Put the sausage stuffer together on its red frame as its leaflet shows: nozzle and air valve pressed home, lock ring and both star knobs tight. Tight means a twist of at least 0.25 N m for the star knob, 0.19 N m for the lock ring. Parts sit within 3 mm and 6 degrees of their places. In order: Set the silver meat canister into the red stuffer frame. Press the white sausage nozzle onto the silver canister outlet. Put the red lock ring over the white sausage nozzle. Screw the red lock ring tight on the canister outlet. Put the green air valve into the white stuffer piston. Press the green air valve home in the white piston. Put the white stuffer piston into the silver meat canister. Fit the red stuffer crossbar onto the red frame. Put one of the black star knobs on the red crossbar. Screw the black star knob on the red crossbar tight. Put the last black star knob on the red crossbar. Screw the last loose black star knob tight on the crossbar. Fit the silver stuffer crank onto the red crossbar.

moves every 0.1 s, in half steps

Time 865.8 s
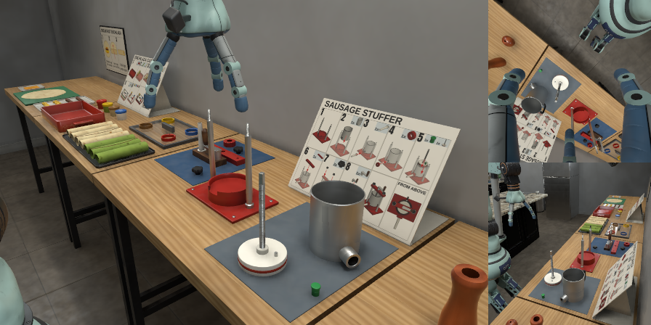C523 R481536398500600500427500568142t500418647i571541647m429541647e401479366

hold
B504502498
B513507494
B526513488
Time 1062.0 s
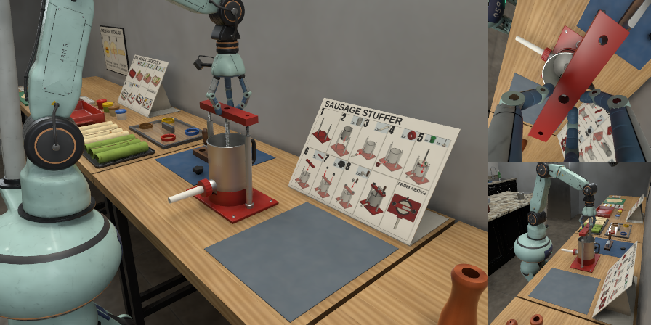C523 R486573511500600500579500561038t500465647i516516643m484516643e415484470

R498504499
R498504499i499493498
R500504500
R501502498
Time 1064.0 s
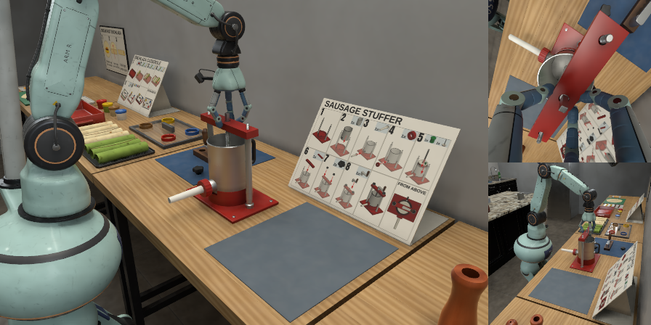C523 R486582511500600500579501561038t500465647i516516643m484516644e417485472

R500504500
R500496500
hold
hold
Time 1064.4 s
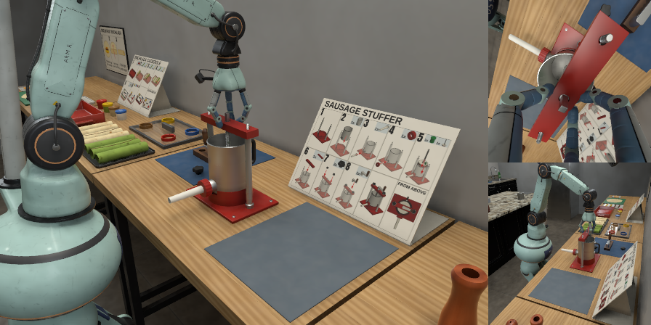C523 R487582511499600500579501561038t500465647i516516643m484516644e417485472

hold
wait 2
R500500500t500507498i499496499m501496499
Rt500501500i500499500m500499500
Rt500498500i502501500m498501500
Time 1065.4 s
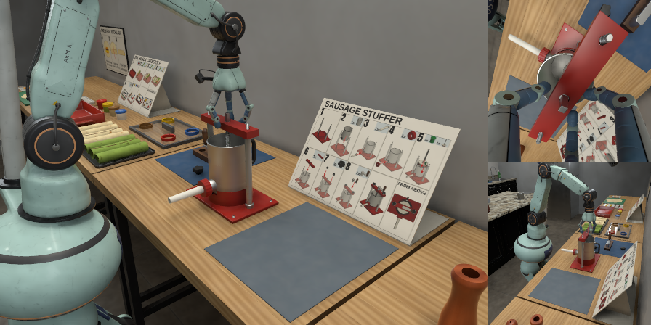C523 R486582511499600500579501561058t500456646i526521644m473521645e417485472

Rt500501500i510501502m490501502
Rm496499501
hold
Rm499499500
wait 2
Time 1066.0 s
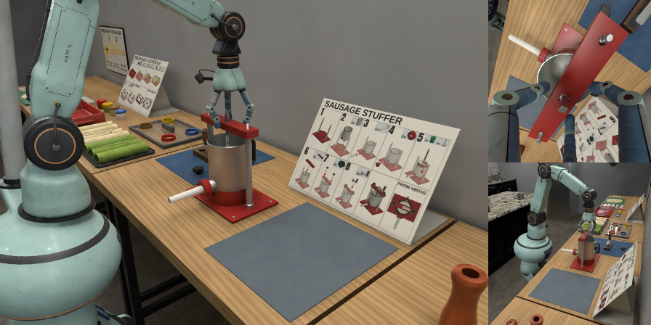C523 R486582511499600500579501561069t500457646i536521646m464521647e417485472

R500490500500498500500
R498478501500496500500
R495462505500492500500
R491452510500488500500
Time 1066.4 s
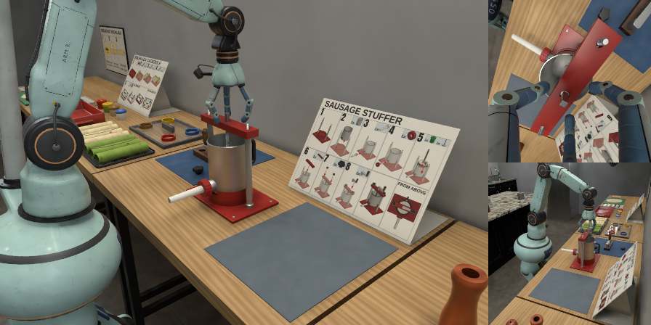C523 R486579511499600500578501563069t500457646i536521646m463521647e416484471

R481452524500482500500
R471460542500478500500
R460476561500474500500
R450490573500470500500t500505500i496497500m504497500
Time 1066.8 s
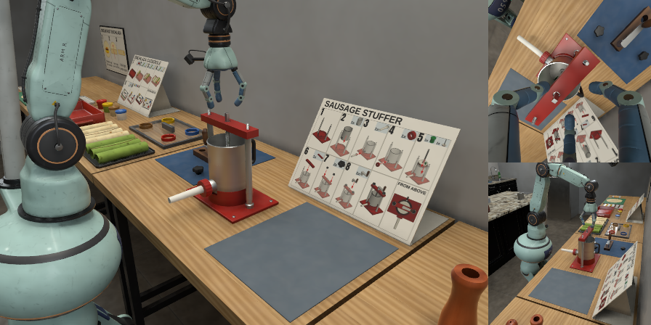C523 R480569520500600500566500575069t500457646i536521646m463521647e412483471

R447498576500468500500
R447502576502468501500t500505500m504498500
R445504578502468501500i497498500m503498500
R440504581502468501500t500510498i488493497m513493497
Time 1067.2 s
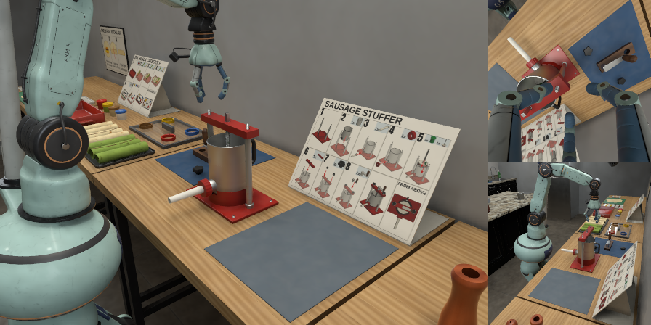C523 R468569536501600499546500589059t500462646i532519646m467519647e411483475

R442510573502468501500t500504499i494497499m506497499
R451518561501468502500t500511498i487492496m513492496
R467538545501468502500t500496501i506503501m494503501
R478556533502468501500i507504502
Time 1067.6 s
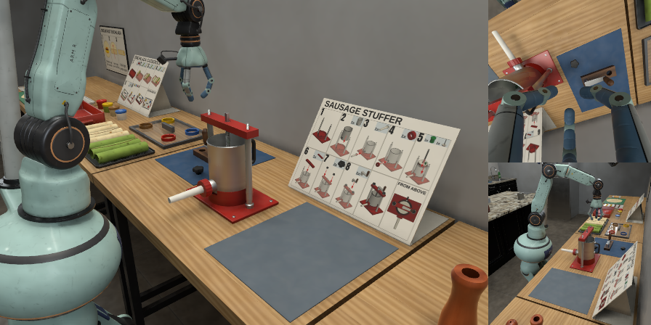C523 R458572549500600500526500597039t500470645i523513644m477513644e411485480

R490576520502466501500
R500588508502466501500m496503501
R503598505500466500500
R501598504500466500500
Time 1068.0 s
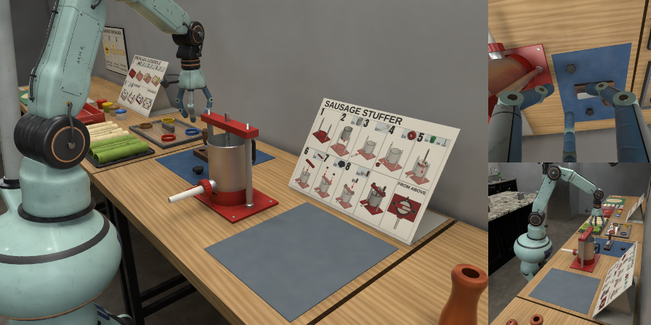C523 R456592553500600500498500600056t500464646i531518647m469518646e415489487

R497598503500466500500
R498594499502466501500
R500592500502468499500
R500588500501472498500
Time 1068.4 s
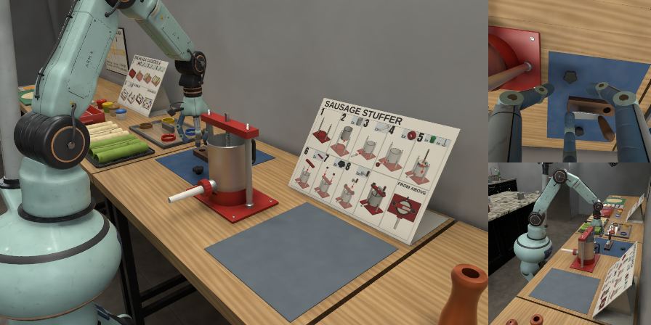C523 R456613553500600500472500596056t500464646i531518647m469518646e421495496

R497578503500480500500
R497570503500486500500
R498550501
R498530499502496499500
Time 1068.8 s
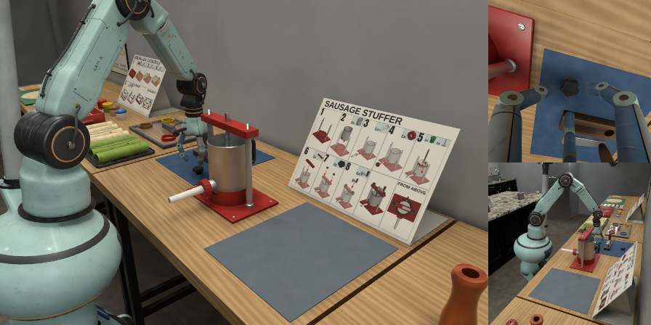C523 R455628554500600500462500592056t500464646i531518647m469518646e425501503

R498512499
R501504498500500500500
hold
R500500500
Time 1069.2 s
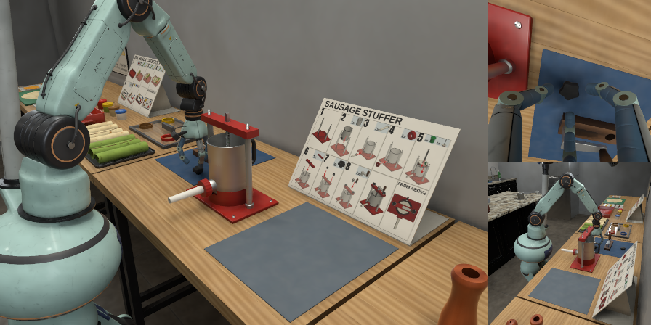C523 R455629553500600500461500592056t500464646i531518647m469518646e426502504

Ri499500500
R500504500t500504499i494496498m506496498
R502508501t500502500i498499500m502499500
R501516502t500506499i492495498m508496498
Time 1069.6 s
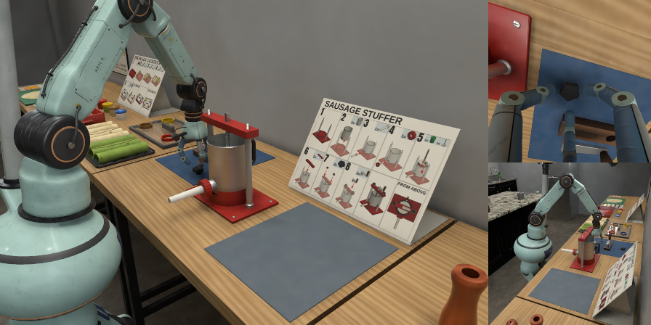C523 R455631554500600500461500592049t500467646i528516646m472516646e426502504

R499522502t500499501i501500501m499501501
R499524502500502500500t500499501i502501501m498501501
R501522502
R502516501
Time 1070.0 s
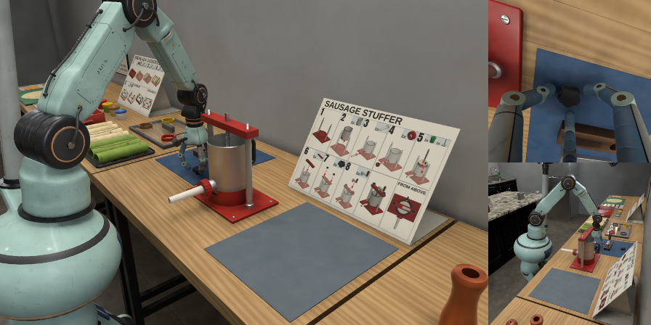C523 R455636554500600500462500592051t500466647i529516647m471517647e428505507

R502510499
hold
R500502500
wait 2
Rt500506500i494497500m505497500
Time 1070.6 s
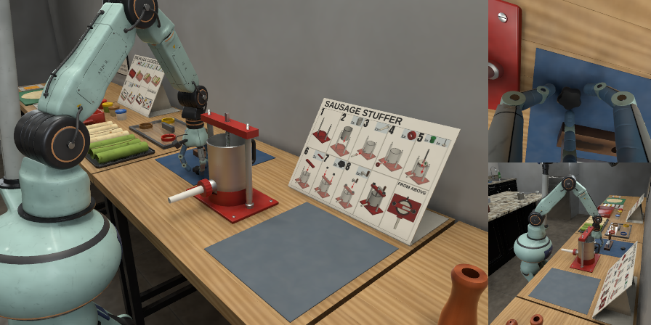C523 R456637554500600500462500592052t500466647i529517647m471517647e428506507

Rt500502499i497499499m502499499
Rt500507498i491495497m508495497
Rt500505500i495497500m504497500
Rt500503501i497498501m502498501
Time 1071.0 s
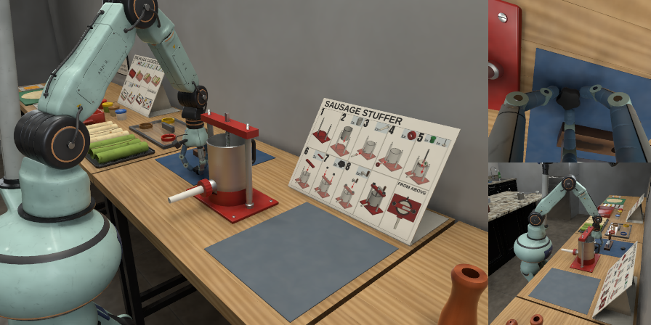C523 R456637554500600500462500592037t500473646i522513646m477513646e428506507

Rt500502501i498499501m501499501
Rt500498500i502501500m503498500
Rt500503499i497498499m503499499
Rt500507498i492495497m507496498
Rt500508498i490494497m508496497
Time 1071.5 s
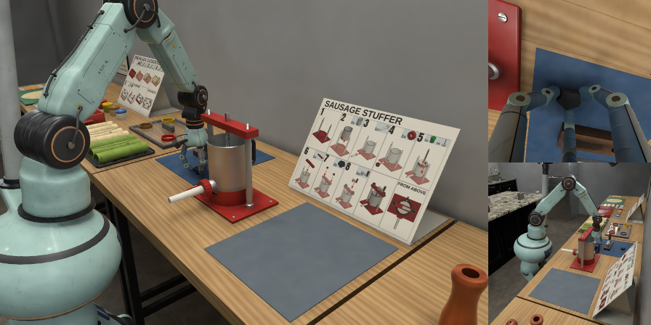C523 R456637554500600500462500592034t500475646i522512646m478512646e428506507

Rt500507497i490494496m509495496
Rt500508497i489493495m511494495
Rt500510496i487493494m513493494
Ri486493494
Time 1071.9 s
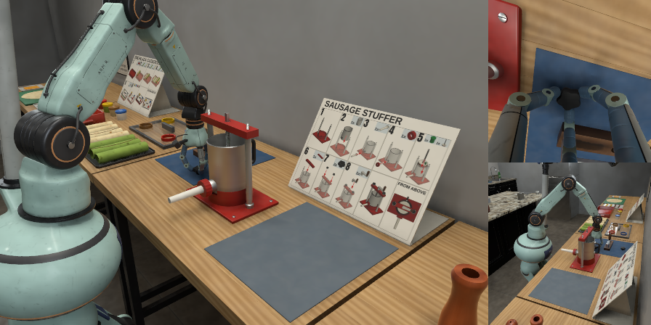C523 R456637554500600500462500592033t500475646i521512646m479512646e428506507

hold
Rt500510496i486492493m513493494
Ri485492493
R500498500t500511496m514492494
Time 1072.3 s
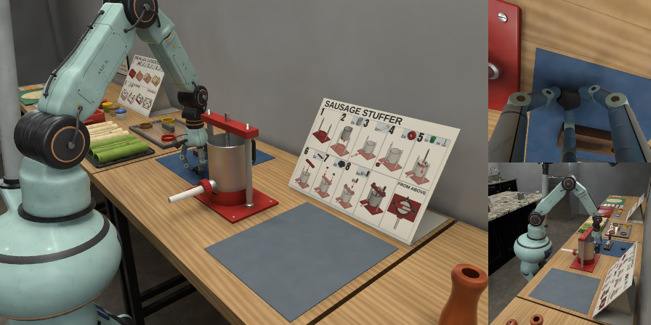C523 R456637554500600500462500592033t500475646i521512646m479512646e428506507

R500490500500498500500
R498480499i484491492m515492493
R498464501500496500500t500512495m516492493
R499448502500492500500
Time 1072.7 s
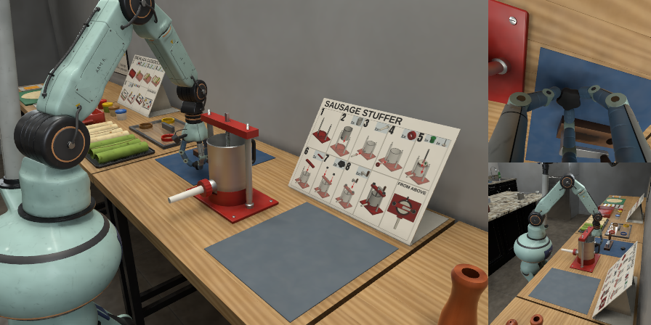C523 R455631554500600500459500591033t500476646i521512646m479512646e427503505

R501428498500490500500i483491492
R500414494500490500500
R498404493500488500500t500513495i482490491m518491492
R498402493499486502500
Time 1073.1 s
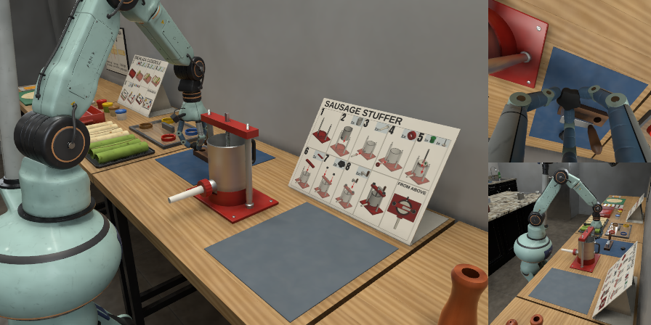C523 R455611553500600501451499587032t500476646i521512646m479512646e421495496

R502402494498486501500
R507404496498486499500
R508400494500486500500
R507402490499486502500
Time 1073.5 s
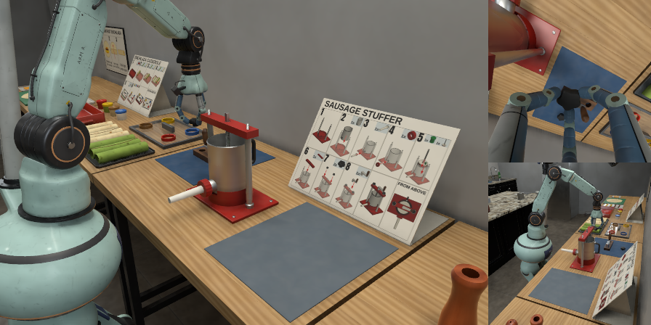C523 R456590551500600501442499582032t500476646i521512646m479512646e415488487

R507406490499486502500
R509414490498484499500
R514420481498482499500
R521432471500480500500
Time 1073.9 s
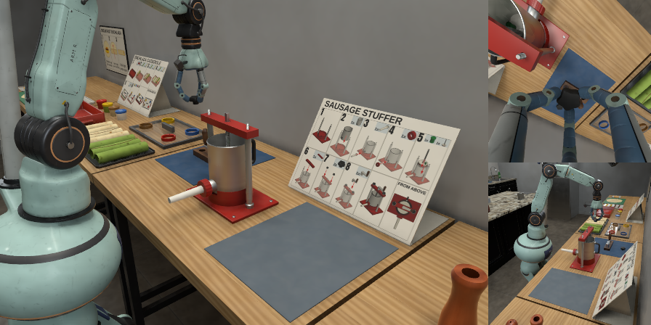C523 R459571548500600500432500574032t500476646i521512646m479512646e411485480

R532448455500476500500
R539470444498474499500
R548486433498470499500
R554494422500468500500
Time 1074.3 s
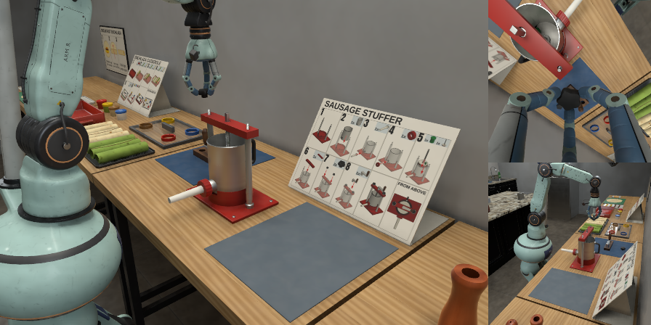C523 R468565535500600500418500558032t500476646i521512646m479512646e410483474

R555500416500468500500
R555502416498468499500
R555504416498466499500
R556504412498466499500
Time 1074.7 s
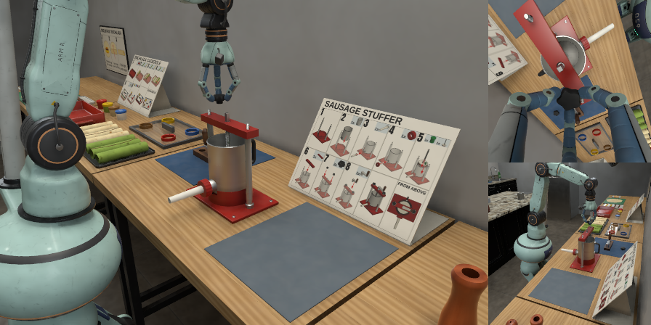C523 R481566517499600501407499536032t500476646i521512646m479512646e410482470

R556500412498466499500
R555500416498468499500
R551506423499470498500
R547510428499472498500
